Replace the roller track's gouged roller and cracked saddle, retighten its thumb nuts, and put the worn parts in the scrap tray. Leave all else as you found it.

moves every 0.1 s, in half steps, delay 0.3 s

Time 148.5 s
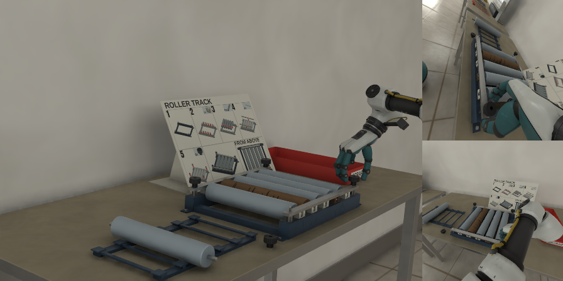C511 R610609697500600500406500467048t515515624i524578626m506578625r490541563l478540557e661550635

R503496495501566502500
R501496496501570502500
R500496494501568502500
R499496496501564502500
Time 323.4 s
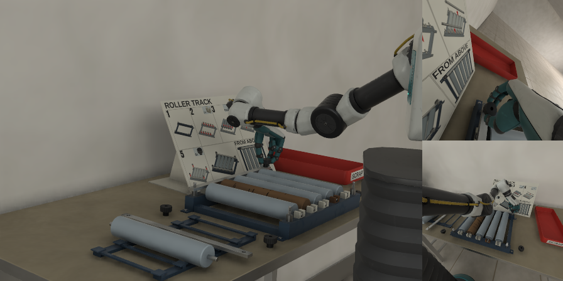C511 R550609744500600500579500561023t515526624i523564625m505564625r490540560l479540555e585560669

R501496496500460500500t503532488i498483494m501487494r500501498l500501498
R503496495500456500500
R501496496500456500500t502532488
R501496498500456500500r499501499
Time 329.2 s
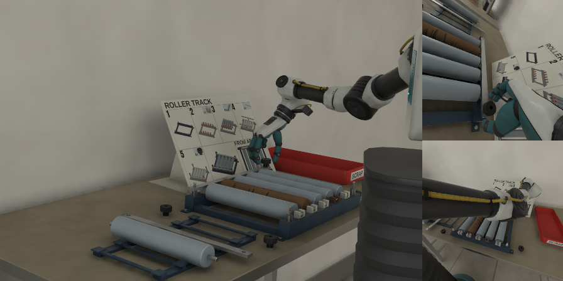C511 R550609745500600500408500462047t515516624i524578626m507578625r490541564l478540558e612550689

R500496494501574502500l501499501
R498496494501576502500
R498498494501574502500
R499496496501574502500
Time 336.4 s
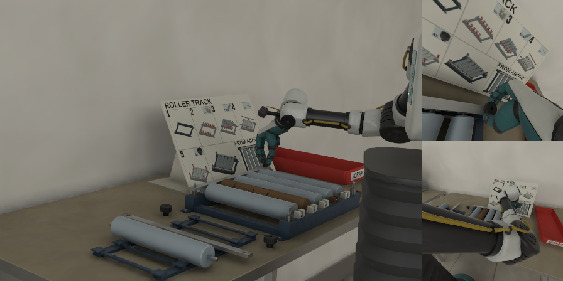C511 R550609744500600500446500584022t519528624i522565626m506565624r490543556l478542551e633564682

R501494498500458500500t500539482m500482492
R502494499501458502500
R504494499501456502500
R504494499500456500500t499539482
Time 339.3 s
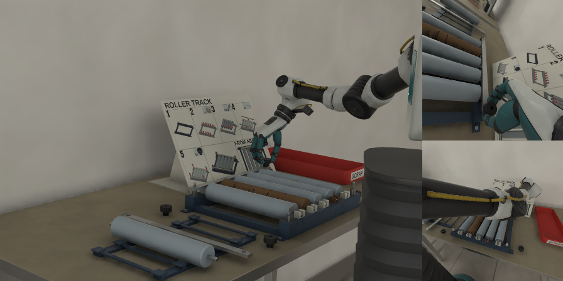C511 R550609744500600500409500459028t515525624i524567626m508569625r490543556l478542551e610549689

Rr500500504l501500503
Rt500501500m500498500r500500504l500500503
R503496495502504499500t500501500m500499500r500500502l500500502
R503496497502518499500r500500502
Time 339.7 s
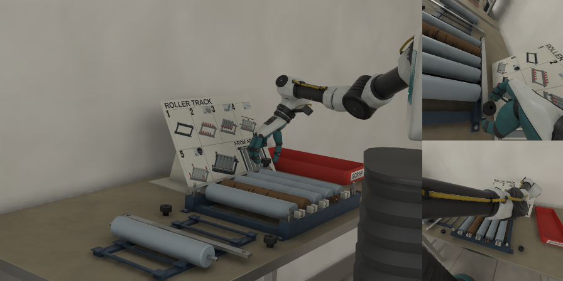C511 R550609744500600500409500459050t515514624i523579625m507579625r490541560l478540555e610549689

R503496497500536500500
R505496497500554500500r500500501l501500501
R505496495500568500500r500499501
R502496493501574502500
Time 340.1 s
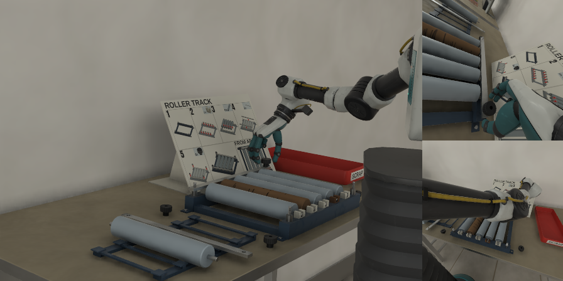C511 R550609745500600500407500462047t515515624i523578626m507578625r490541564l478540558e613550689

R500496494501574502500l500499501
R498496494501574502500
R499496496501574502500
R499496496501574502500
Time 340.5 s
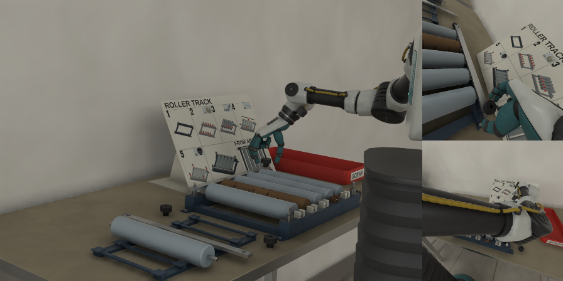C511 R550609745501600500400501502047t515516624i523578626m507578625r490540566l479540559e631552690

R499496496498578501500
R499496496498582501500
R498496499500584500500
R499498498502584499500
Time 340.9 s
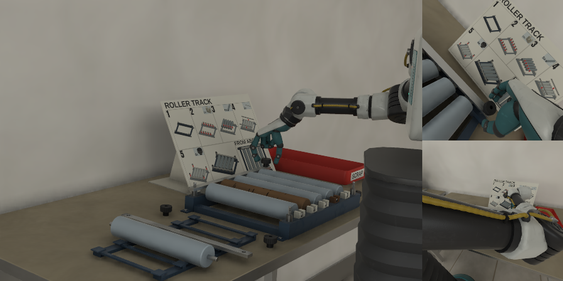C511 R550609744500600501412500548047t515516624i523578626m507578625r490540566l479539560e639553689

R499498498502584499500
R499498498500584500500
R499498496499584498500
R499500496499584498500
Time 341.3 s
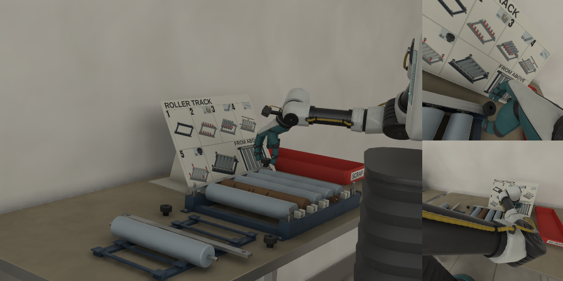C511 R550609744500600500449500586047t515516624i523578626m507578625r490540566l479539560e634564683

R501500496499584498500
R501498496499582498500
R501496496499584498500
R499496496499584498500
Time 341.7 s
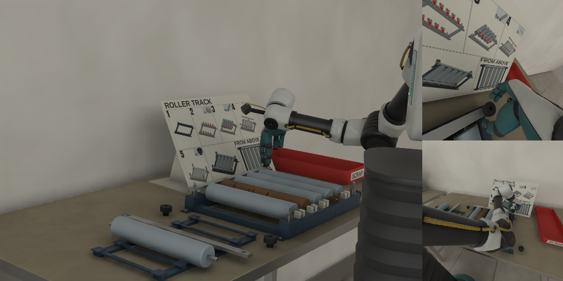C511 R550609744499600500502500600047t515516624i523578626m507578625r490540566l479539560e617572674

R499498496498584499500
R501498496498574499500
R503496495500560500500
R503496495502538499500
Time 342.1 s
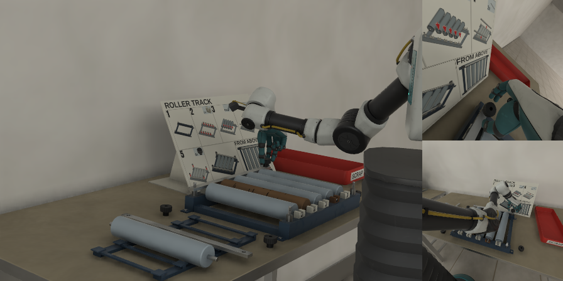C511 R550609744500600501554500584047t515516624i523578626m507578625r490540566l479539560e598569669

R503494497500520500500
R503494497
hold
hold
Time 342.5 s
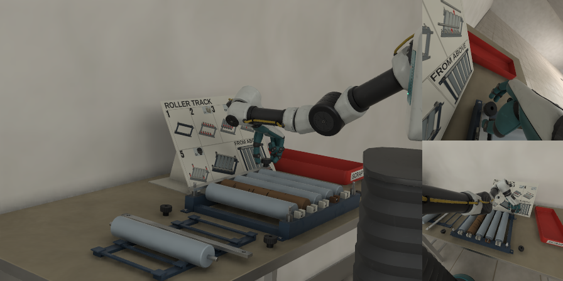C511 R550609744500600500583500556047t515516624i523578626m507578625r490540566l479539560e583558669

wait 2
Rt500505500i500495500m500495500
hold
Ri500495500m500495500
Rt500504500i500494500m500495500
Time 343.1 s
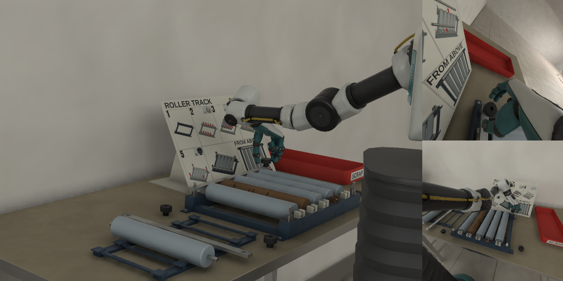C511 R550609744500600500585500553047t515516624i523578626m507578625r490540566l479539560e582556669

Rt500504500i500494500m500495500
Rt500504500i500494500m500495500
Rt500504500i500494500m500495500
Rt500504500i500494500m500495500
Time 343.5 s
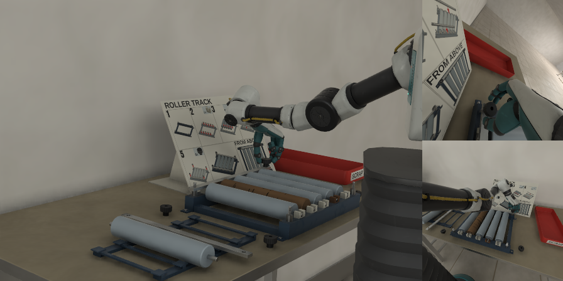C511 R550609744500600500585500553034t515521624i523570626m506571625r490540566l479539560e582556669

Rt500501500i500498500m500499500
Rt501516496i499492497m499493497r500500499l500501499
Rt503531489i498485494m499486494r500500497l501500497
Rt504541482i497479492m499481491l501500497
Rr500500497l501500497
Ri497478492m499480491r500500497l501500497
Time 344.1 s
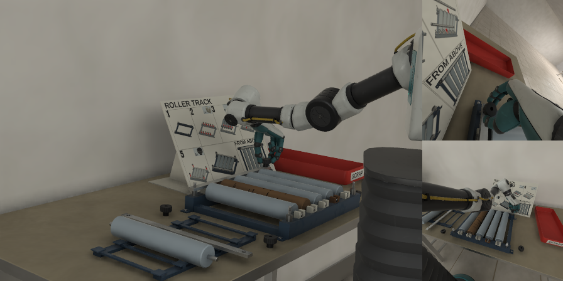C511 R550609744500600500585500553026t515524625i524565626m506566625r490540566l479539560e582556669

hold
Rt503536485i496480493m500481492r500500497l500500498
Rt503537483m501481491l500500498
R505496495500498500500t504539482i495480492m500480490r500501497l500500498
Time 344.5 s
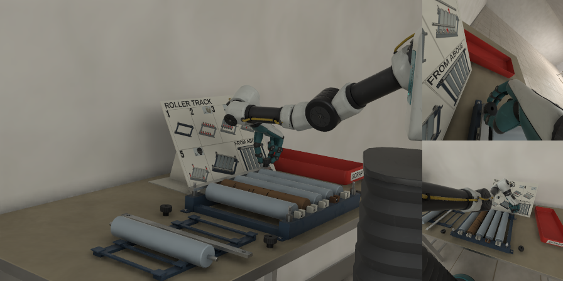C511 R550609744500600500585500553022t516527624i525564625m506565625r490540562l479539556e582556669

R505496495500492500500l500501498
R505494495500484500500r500501498
R505494495500472500500
R505494495500462500500
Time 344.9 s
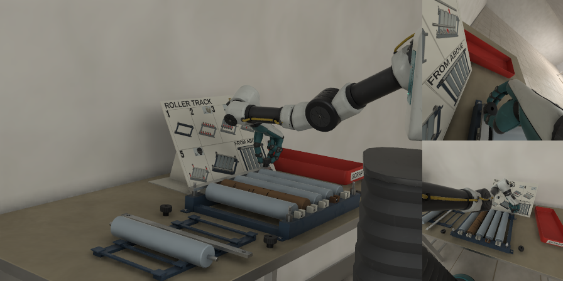C511 R550609744500600500584500554022t516527624i524563625m506565625r490540559l479539553e582556669

R505494495500458500500t502539482r500501499l500501499
R505494495500456500500
R503494495500456500500
R503494495500456500500t500539482m501481491r499502499l500501500
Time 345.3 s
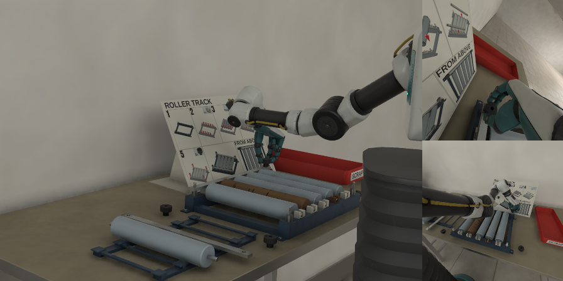C511 R550609744500600500575500567021t518527624i524564626m504564625r490541557l479540552e588563669

R505494495500456500500
R505494495500456500500
R505494497500456500500
R505494497500456500500t499538482
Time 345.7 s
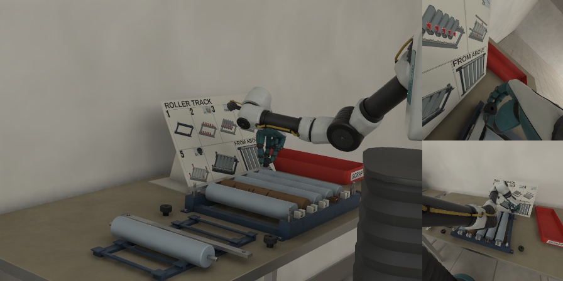C511 R550609744500600500553500585021t518527624i524564626m504564625r490542556l478541551e598569669

R505494497500456500500
R503494497500456500500
R505494497500456500500
R505494497500456500500t498538482
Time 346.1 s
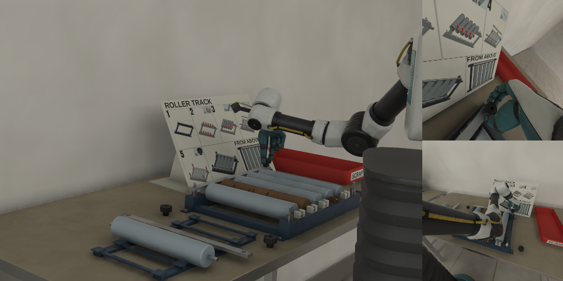C511 R550609744500600500527500596022t518527624i524564626m505565625r490543556l478542551e608572671

R505494497500456500500
R505494497499456498500
R506494498499456498500
R506494498500456500500
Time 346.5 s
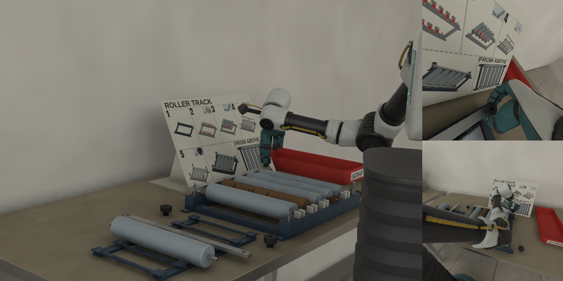C511 R549609744500600500499500600021t517528624i524564626m505565625r490543556l478542551e618572674

R508494498500456500500
R508494498500456500500
R506494500500456500500
R506494500500456500500
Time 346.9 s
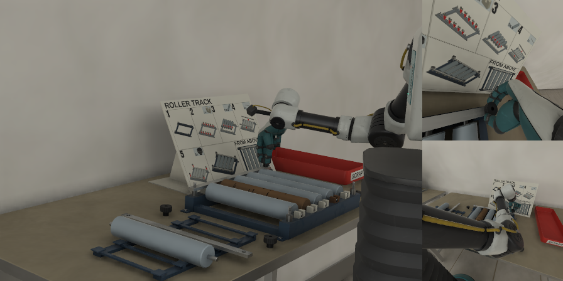C511 R549609744500600500471500596022t516528624i524563625m505565625r490543556l478542551e627569679

R506494500500456500500
R506494500502456499500
R506494500502456499500
R506494500502456499500
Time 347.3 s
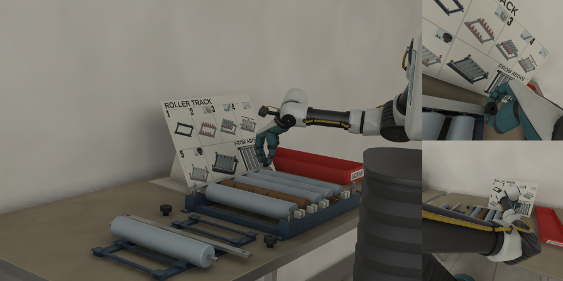C511 R549609744500600500445500583022t515528624i524563625m505566625r490543556l478542551e635563683

R507494502500456500500
R505494503500456500500
R505494503500456500500
R505494503502456499500
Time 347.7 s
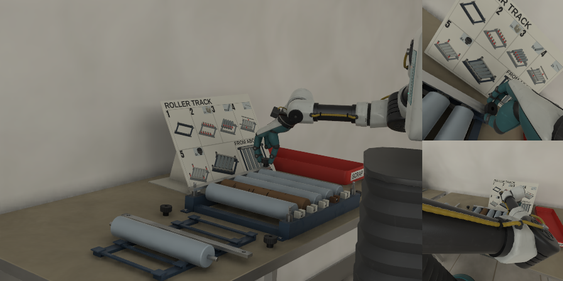C511 R549609743500600500423500564021t515528624i524563625m505566625r490543556l478542551e639557687

R505494503502456499500
R505494503502456499500
R503494503500456500500
R503494503499456498500
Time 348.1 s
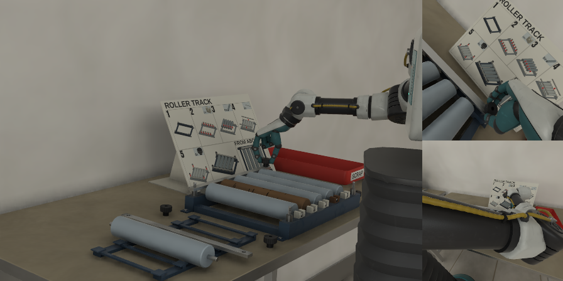C511 R550609743499600500408500540021t515528624i524563625m505566625r490543556l478542551e639552689

R503496503501456498500
R503496503502456499500
R503494503502456499500
R503494503502456499500
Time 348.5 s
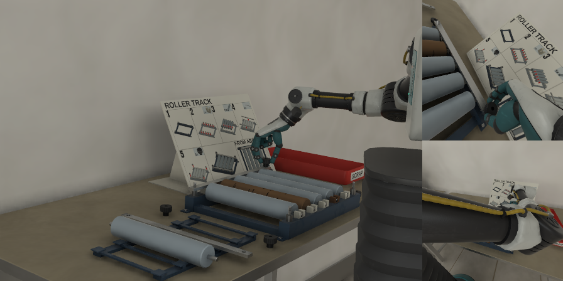C511 R550609743500600499401500513021t515528624i524563625m505566625r490543556l478542551e634551690

R501496504502456499500t499537483i496478491m500479490
R501494504502458499500
R501494504502464499500
R501494504502472499500
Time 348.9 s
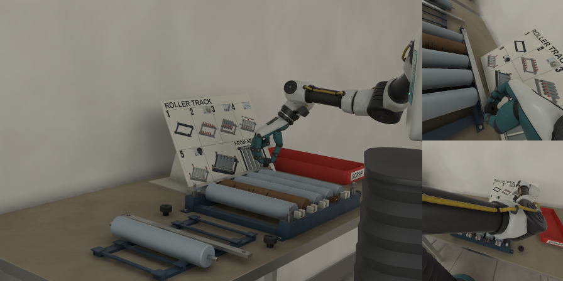C511 R550609743500600500401500484021t515528624i524563625m505566625r490543556l478542551e625552690

hold
R501494504502494499500
hold
hold
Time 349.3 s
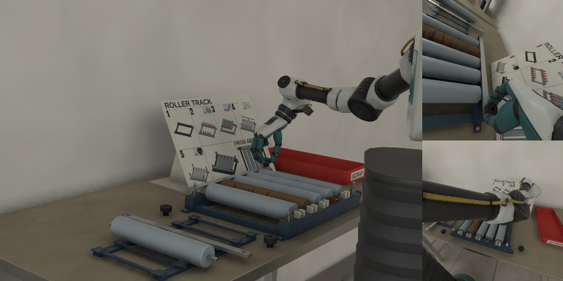C511 R550609743500600499408500461022t515528624i522564625m505566625r490543556l478542551e612550689

hold
Rt498520494i499489497m501489496
Rt500501500i500499500m500499500
Rt500498500i500502500m500502500
Rt499496500i499504500m499504500
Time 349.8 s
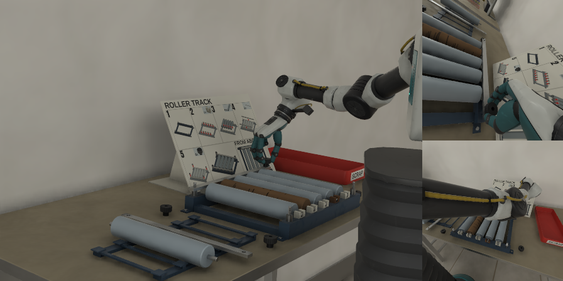C511 R550609743500600499409500458022t515528624i522564625m505566625r490543556l478542551e610549689

Rt498491499i499510499m500510499r500499502l500499501
Rt498488500i500513499m501512500r501496503l501498505
Rt500492500m501507500r500499505l500499503
R502494493t500497500i501504500r500499503l501499506
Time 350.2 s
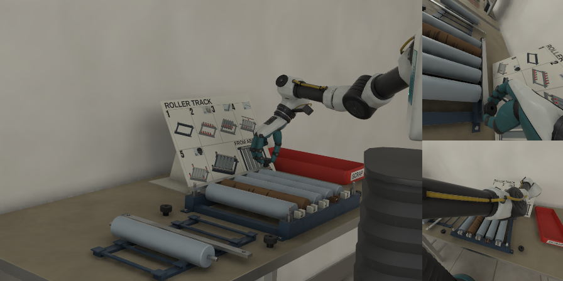C511 R550609744500600500409500458028t516525624i523568626m505568625r490543556l478542551e610549689

Ri501499500r500501505
Rt500501500
R503496495500508500500r500501503
R503496495500522500500i500499500r500500502l500499501
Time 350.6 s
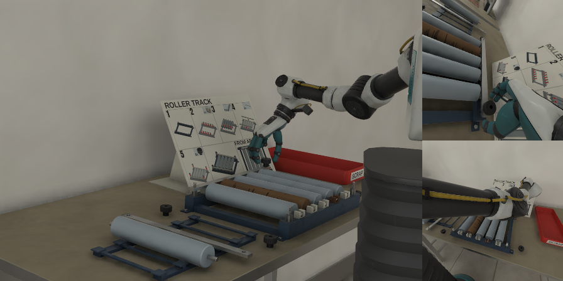C511 R550609745500600500409500459049t515515624i523580625m506578625r490541560l478540555e610549689

R503496497500542500500
R503496495501560502500
R503494495501570502500r500499501
R502496493501574502500
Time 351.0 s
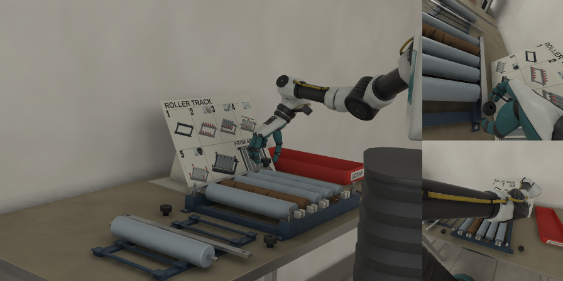C511 R550609745501600500407501464047t515516624i524578625m506578625r490541564l479540559e613550689

R500496494500574500500
R498498494500574500500
R499496496501574502500
R499496496501576502500
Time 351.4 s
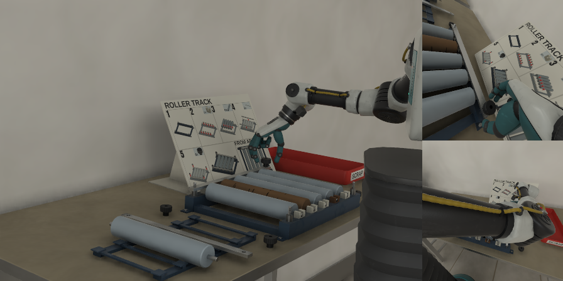C511 R550609745501600500400501505047t515516624i524578625m506578625r490540566l479539559e632552690

R499496496501580502500
R499496496500582500500
R499496498500584500500
R499498498500584500500
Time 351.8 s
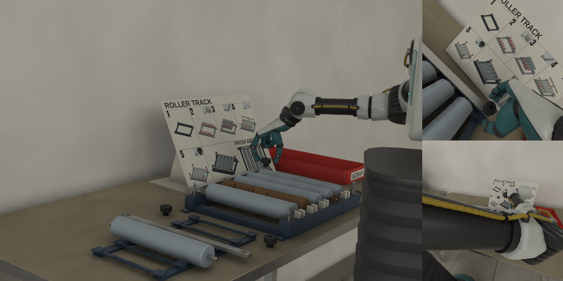C511 R550609744500600500414500552047t515516624i524578625m506578625r490540566l479539559e639554689

R499498498500584500500
R499498498499584498500
R499498498499584498500
R501498496499584498500
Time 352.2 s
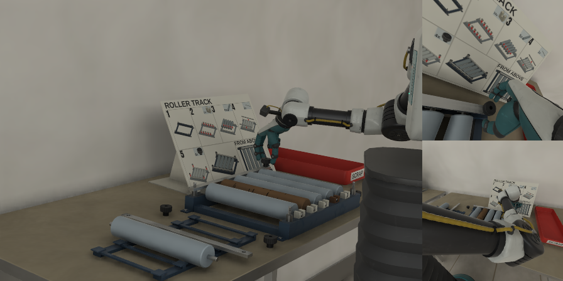C511 R550609744500600500453500588047t515516624i524578625m506578625r490540566l479539559e633564682

R501498496499582498500
R501498496499582498500
R501498496499584498500
R500498494499584498500
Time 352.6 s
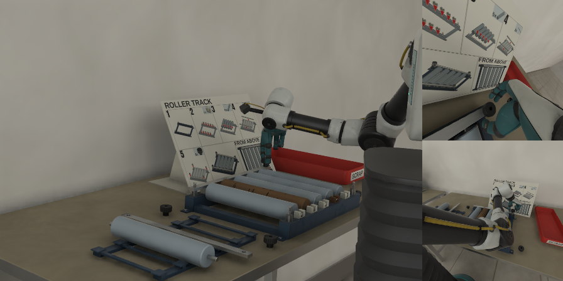C511 R550609744499600500506500600047t515516624i524578625m506578625r490540566l479539559e616572674

R499498496499582498500
R501496496499570498500
R501496496500556500500
R503496495500532500500
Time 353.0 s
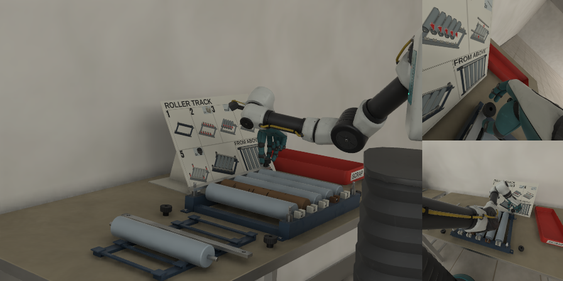C511 R550609744499600500557500582047t515516624i524578625m506578625r490540566l479539559e597568669

R503494497500514500500
hold
hold
R501496496
